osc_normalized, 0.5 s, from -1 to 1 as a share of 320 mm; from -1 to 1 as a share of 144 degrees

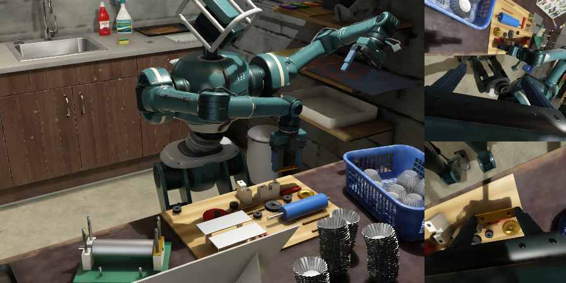R 294 146 86, 0 0 -100, 8 100 0, 76. L 264 421 345, 10 -61 -79, -2 -79 61, 110. Base. Camera 1522 -715 851, -82 39 -42, 43 90 0

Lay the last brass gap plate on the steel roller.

[0.073, -0.387, 0.055, 0.000, -0.001, -0.125, -0.19, 0.000, 0.000, 0.000, 0.000, 0.000, 0.000, -1.00, 0.000, 0.000, 0.000]
